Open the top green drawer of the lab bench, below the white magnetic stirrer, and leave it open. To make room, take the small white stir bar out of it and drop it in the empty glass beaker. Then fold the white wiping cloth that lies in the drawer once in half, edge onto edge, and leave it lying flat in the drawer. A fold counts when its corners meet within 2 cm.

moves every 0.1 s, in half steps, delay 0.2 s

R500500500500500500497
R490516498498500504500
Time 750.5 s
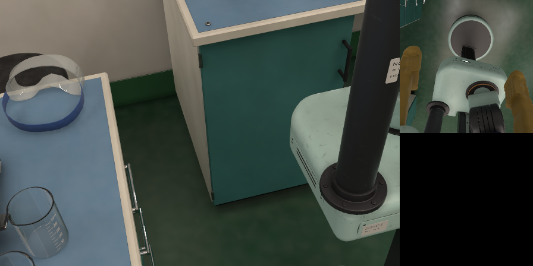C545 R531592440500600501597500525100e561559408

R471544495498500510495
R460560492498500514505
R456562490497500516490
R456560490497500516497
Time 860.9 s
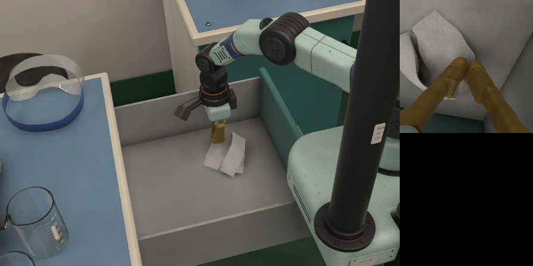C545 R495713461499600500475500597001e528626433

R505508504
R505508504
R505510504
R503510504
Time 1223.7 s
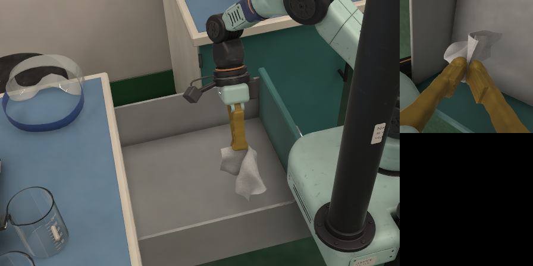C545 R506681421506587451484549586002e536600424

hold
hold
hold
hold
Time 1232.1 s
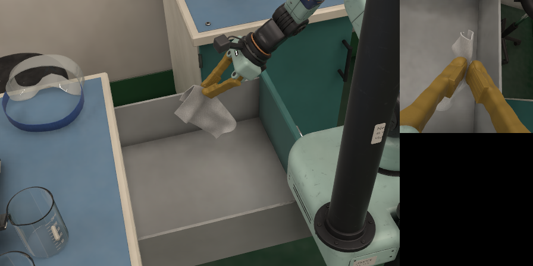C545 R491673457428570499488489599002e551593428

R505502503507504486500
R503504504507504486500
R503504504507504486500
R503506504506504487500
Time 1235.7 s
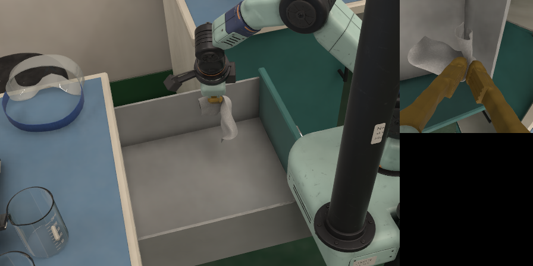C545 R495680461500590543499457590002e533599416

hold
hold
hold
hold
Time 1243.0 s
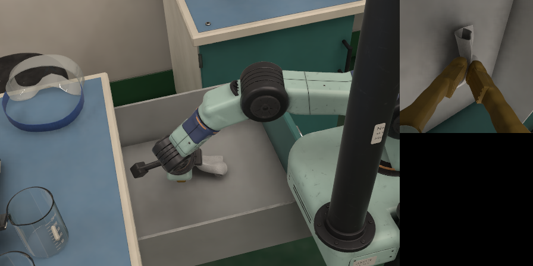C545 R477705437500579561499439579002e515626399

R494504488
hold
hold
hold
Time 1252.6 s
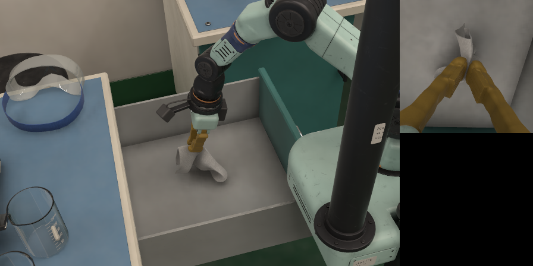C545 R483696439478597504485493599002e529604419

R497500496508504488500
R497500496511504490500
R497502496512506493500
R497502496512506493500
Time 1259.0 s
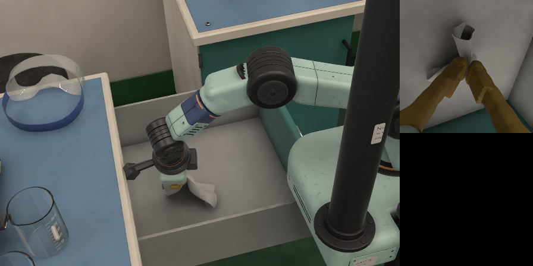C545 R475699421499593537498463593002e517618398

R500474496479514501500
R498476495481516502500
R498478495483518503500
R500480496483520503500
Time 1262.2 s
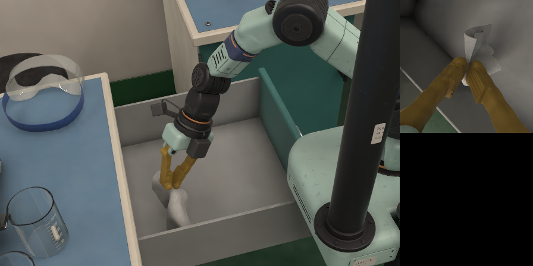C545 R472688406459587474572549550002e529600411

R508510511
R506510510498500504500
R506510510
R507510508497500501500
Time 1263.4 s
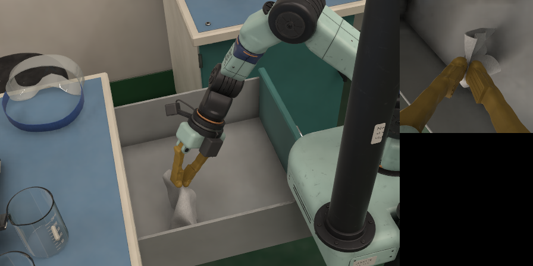C545 R476694412454584471569554548002e529603417

R508508511499500502500
R509508509499500502500
hold
hold
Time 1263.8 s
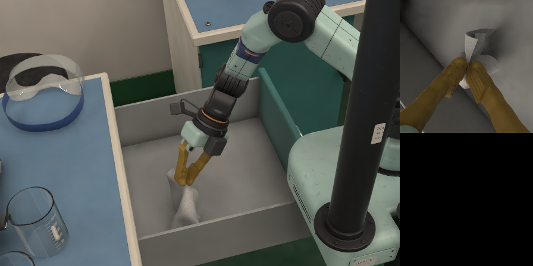C545 R477696415453583470568556548002e529604419

R500500500
hold
hold
hold
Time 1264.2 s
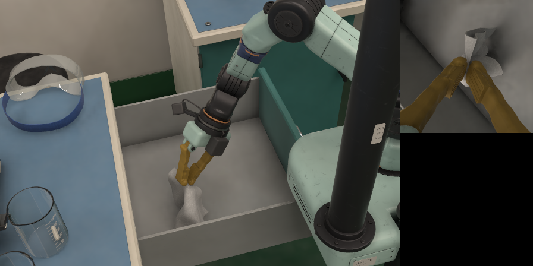C545 R478697415453583470568556547002e529605420

hold
R505502504499500502500
R507504508498500504500
R508506511
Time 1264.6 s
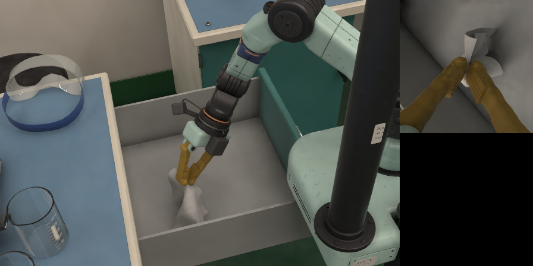C545 R478697415453583470568556547002e529605420

R508508511499502502500
R508508511499502502500
R509508509499500502500
R509508509499500502500
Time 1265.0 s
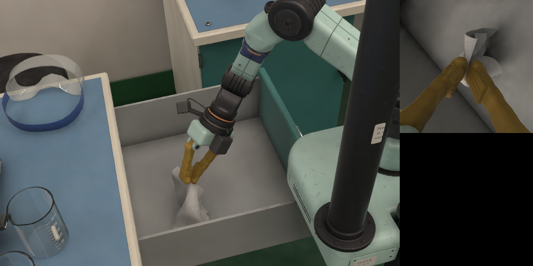C545 R479698417451582469567558546002e530606422

R508508511499500502500
R506508510
R507508508
R507508508
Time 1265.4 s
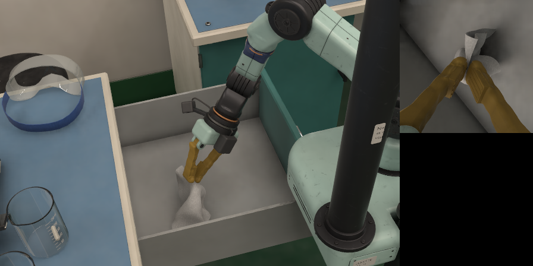C545 R481700419450581469566559546002e530607424

R506508510
R506508510
R507508508
R507508508
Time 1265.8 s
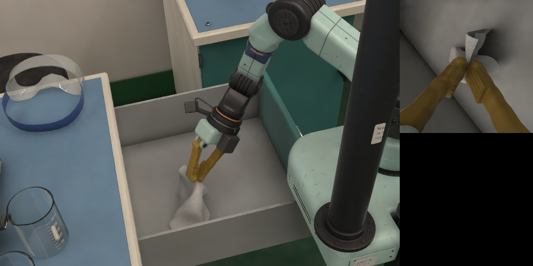C545 R482702421450581469566559546002e530608426

R507506508
R506504505
hold
hold
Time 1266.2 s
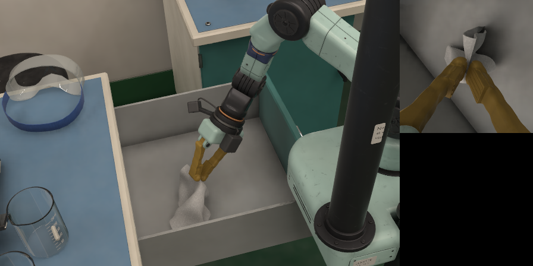C545 R484703423450581469566559546002e531610428

hold
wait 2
R496494498503500495500
R495490496506502487500
R493490497510502483500
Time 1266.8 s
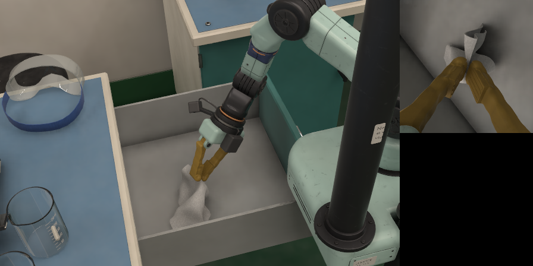C545 R484703423450581469567559546002e531610428

R491492496510502483500
R490492498510502485500
R492490498510502485500
R494490499510502485500
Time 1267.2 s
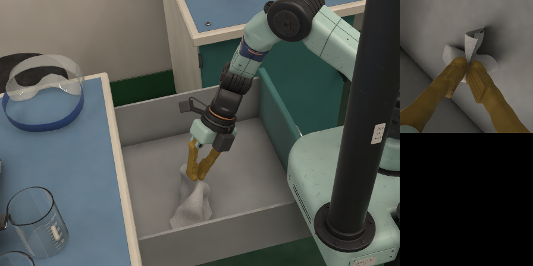C545 R482701422460588475573547549002e529607423

R492490498510502485500
R492490498510502485500
R494490499511504485500
R495492502512504488500
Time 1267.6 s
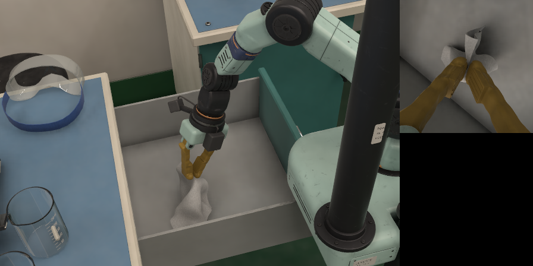C545 R481699422470594482578535551002e528605419

R495494502513506491500
R495498502515506492500
R494498504516506494500
R497498505516506494500
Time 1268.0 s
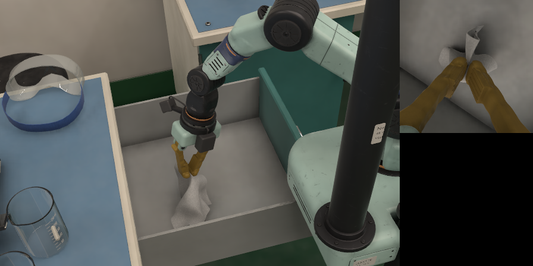C545 R479697422477597492583524551002e527605415

R497498507516506494500
R497498507516506494500
R496498505516506494500
R496496505517506497500
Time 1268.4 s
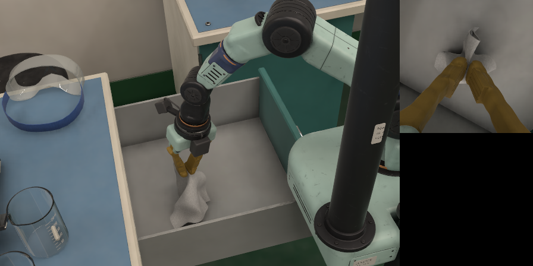C545 R478697423481598504586514550002e525605411

R496498505517506497500
R499498506518504500500
R499500506517504501500
R499500506518504504500
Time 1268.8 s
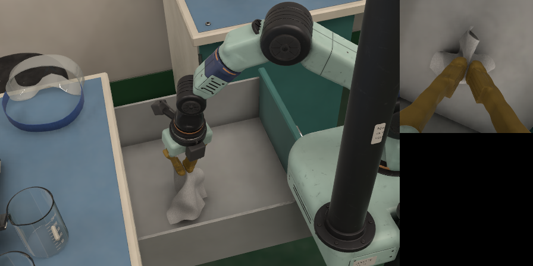C545 R478697424484597517588506548002e524606407

R499500506519504507500
R499498506519504507500
R498498508517504506500
R500500509517504506500
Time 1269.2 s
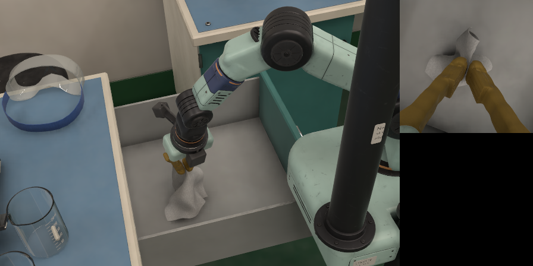C545 R477697425481594530589503546002e523606404

R498500508519504507500
R498500508520504505500
R500498509520504505500
R500500509519504507500
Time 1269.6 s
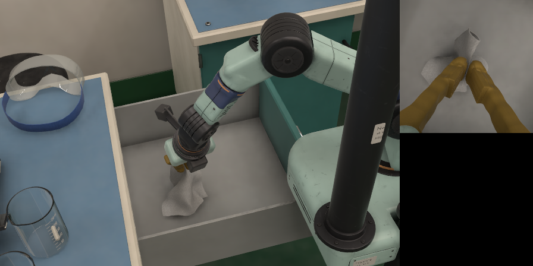C545 R477697427478588543590501544002e523606401

R500502509517504506500
R501506512517504506500
R498506513518502509500
R498508513518502509500
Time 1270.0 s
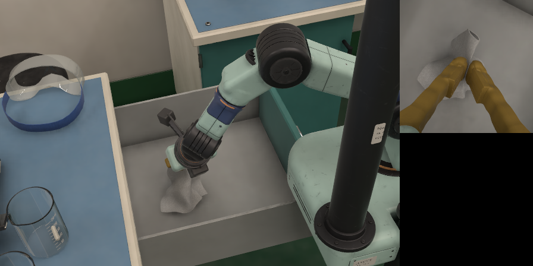C545 R477697429476581554591499541002e521608398

R498508513519502507500
R499508511519502507500
R501510512517502506500
R501510512516502508500
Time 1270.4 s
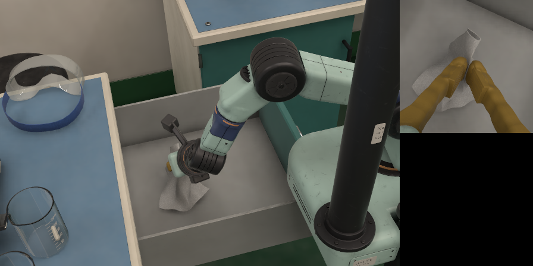C545 R476699432473571565592499540002e519613396

R499508511516502508500
R499504506511502505500
hold
hold
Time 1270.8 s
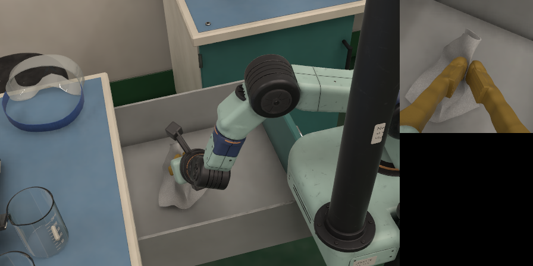C545 R476701434471562573593499538002e517618393

R500500500
hold
hold
R502504501
R503508504
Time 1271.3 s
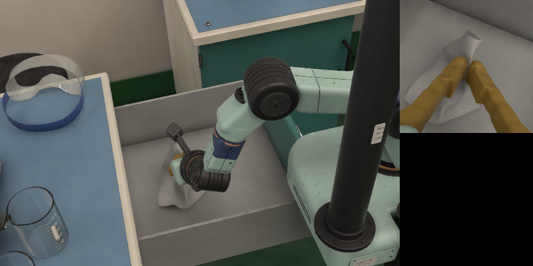C545 R476701434471561574593499538002e517619393

R505510504
R505510504
R502508505
R502508505
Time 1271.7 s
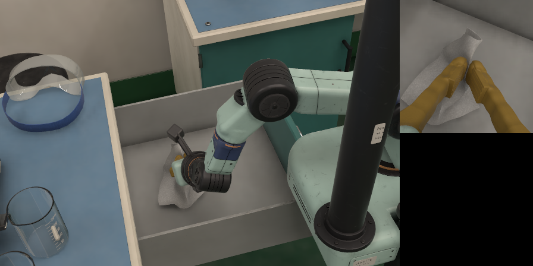C545 R477702435471561574593499538002e517620393

R502510505501500498500
R503510504
R503508504
R503506504
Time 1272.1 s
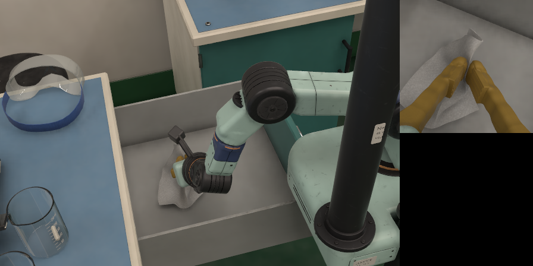C545 R477704436471561574593498538002e516622394

R503506504498500499500
R503506504
R504508506498500499500
R504510506498500499500
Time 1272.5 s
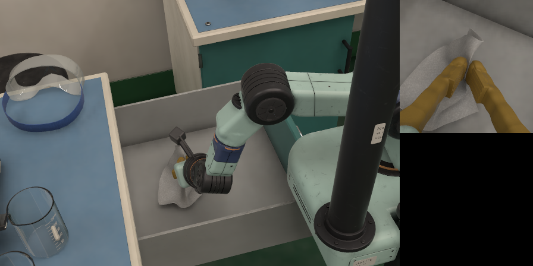C545 R478706436471561574593498538002e516623395

R502510505
R500508504497500501500
R500508504496500500500
R501508503
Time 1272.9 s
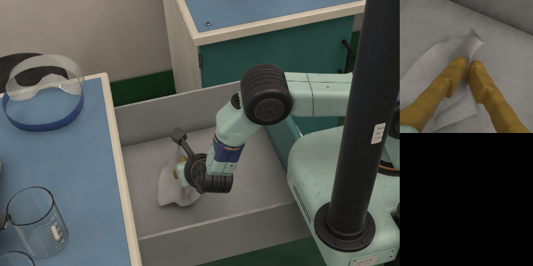C545 R478708437472562573593498538002e515624396

hold
hold
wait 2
R499500502502496492500
R497502501501490483500
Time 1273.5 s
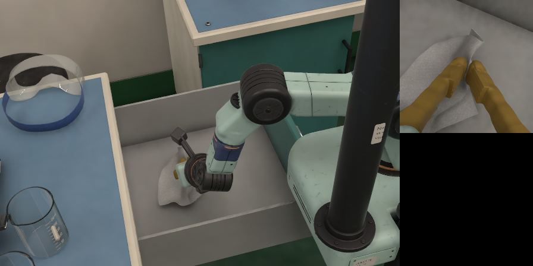C545 R478709438472564572593499538002e515625397

R498502499503486479500
R500502500503486479500
R500502500503488479500
R498502499503488479500
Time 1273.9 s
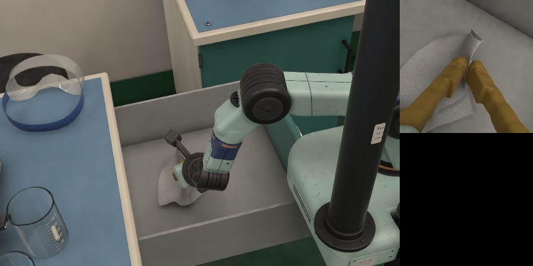C545 R478709438474565571589487544002e515625397

R496502498502488481500
R498502499502486481500
R499502502503486479500
R499502502503488479500
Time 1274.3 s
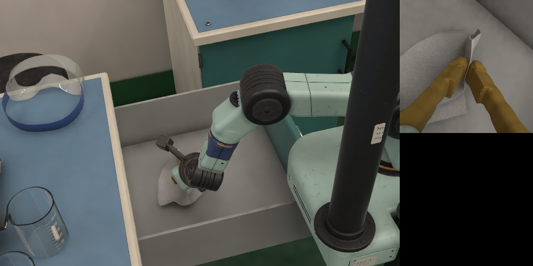C545 R477710438477567570582474551002e515625397

R497502501503488479500
R496502498503486479500
R498502499502486481500
R497502501502488481500
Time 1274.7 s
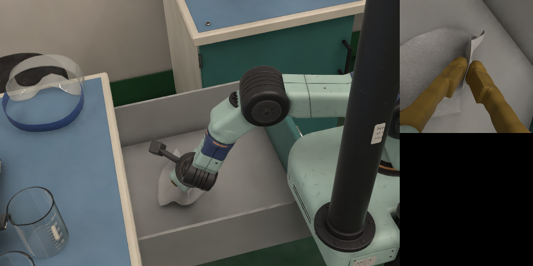C545 R477710438481569570571461558002e515627397

R497502501503488479500
R497502501504488482500
R498500499502492490500
R500500500
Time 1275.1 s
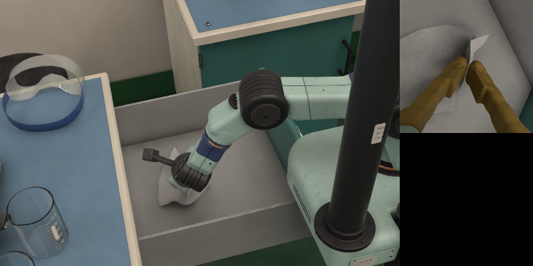C545 R476711438485570570559450563002e515628397

hold
R500500500500500500500
hold
hold
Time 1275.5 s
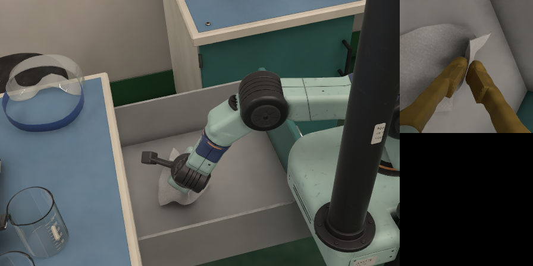C545 R476711438485570570556448564002e515629397

R500500500500500500507
hold
hold
hold
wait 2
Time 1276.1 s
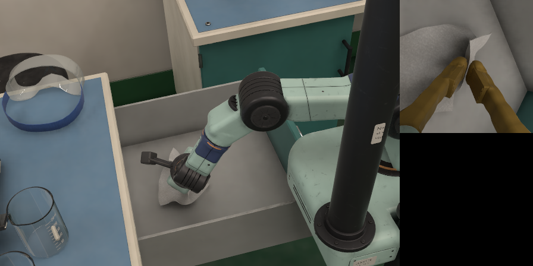C545 R476711438485570570556448564007e515629397

R502500501500500500504
hold
hold
hold
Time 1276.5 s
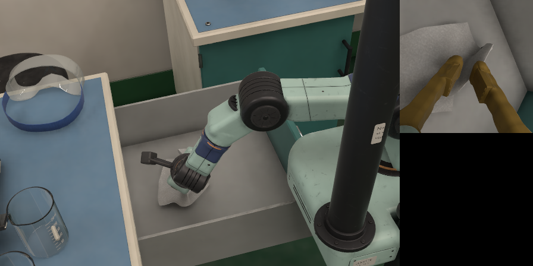C545 R476711438485570570556448564012e515629397

R501496498
R501492494
R501488489500500500505
R502484486
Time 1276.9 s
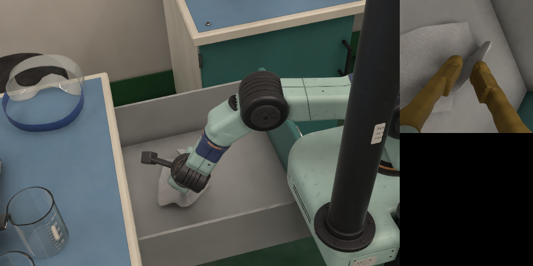C545 R476710438485570570556448564012e515629397

R503478484
R505474485
R504474486499498497506
R503478488498498495500
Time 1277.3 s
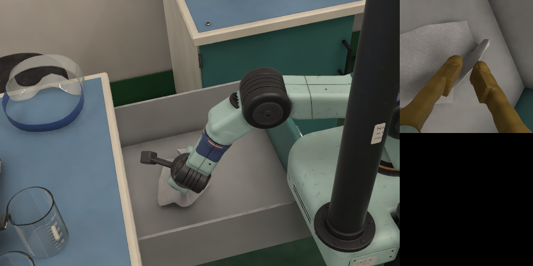C545 R476707435485570570556448564014e515625395

R505480489497496492500
R506482492494494488500
R505484494493492488503
R505488494492492485500
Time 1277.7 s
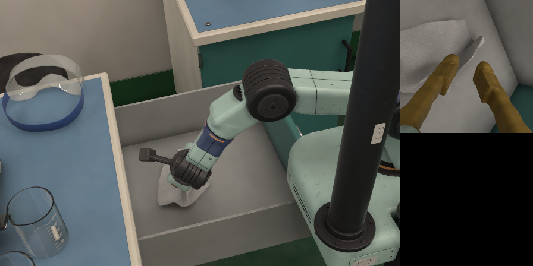C545 R477702433486571569553447566020e516621394

R505490494491490482500
R503490495492488480500
R504492495492488480503
R504492495491490482500
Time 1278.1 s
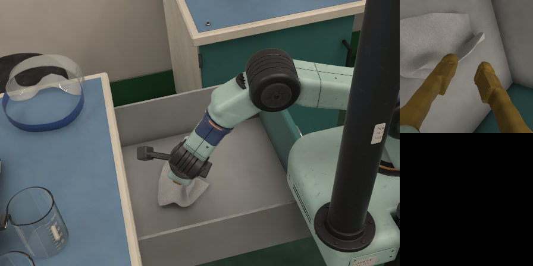C545 R478699431489576564543446572023e518617395

R504492495491490482500
R504490497491488482500
R506490496491488482500
R506492496492488480500
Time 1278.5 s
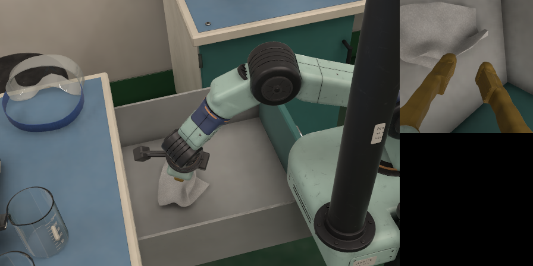C545 R479697430495581558529446579026e518615397

R504492495490488480504
R504492495489488481500
R504492497493492486500
R503496499
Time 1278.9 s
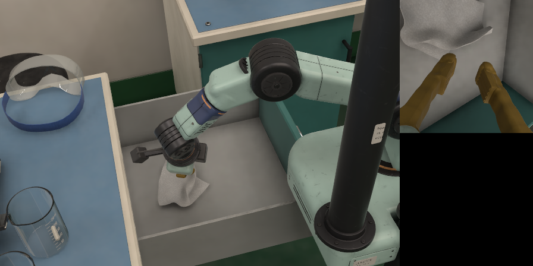C545 R480696429502585552514448584026e518615398

R502500501499500497500
hold
hold
hold
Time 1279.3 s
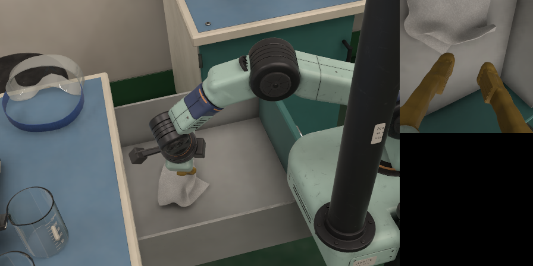C545 R480695429506587549508450586030e518615399

hold
R505502509495492502500
R509502518488484503500
R512502521483482503500
R512502521483482503500
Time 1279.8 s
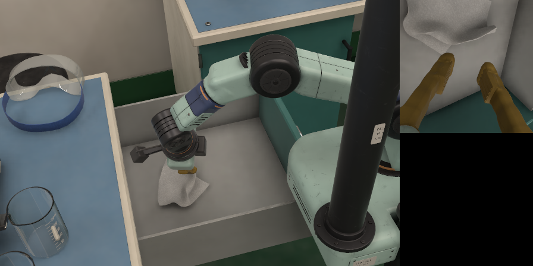C545 R481695430503588547505453588030e519614400

R510502520484482501500
R510502520486480502503
R512502521485482504503
R514502522483482503503
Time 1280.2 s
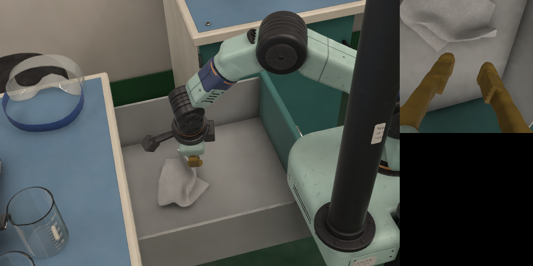C545 R483696435496593536493464593030e522608406

R511504523484482501503
R509506524484482501495
R509506522484482501500
R508508521485482504493
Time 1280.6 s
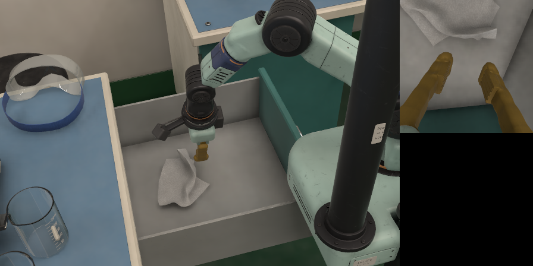C545 R485697440491597524481475595034e525605412

R506516520485484504500
R502520519483484503504
R499522520483484503500
R499524520484486506500
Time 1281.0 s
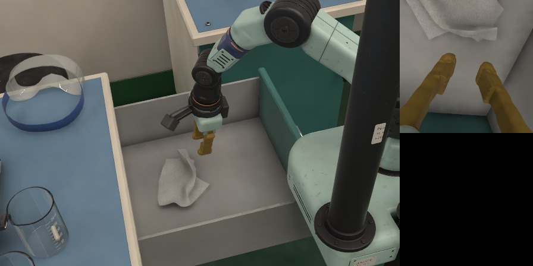C545 R487699444487599511470486594027e527606419

R500524518485488504500
R499526515487490505500
R497524512491492505503
R498524510494494504503
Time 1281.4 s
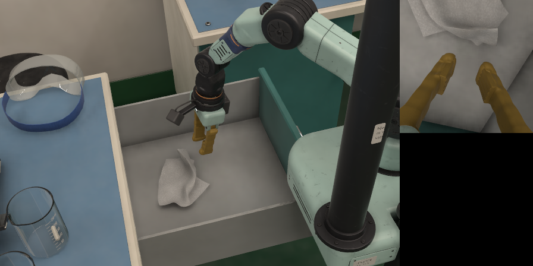C545 R486704448484599497462496592027e528612426

R497522505496498505496
R498522504496500505500
R499514502
hold
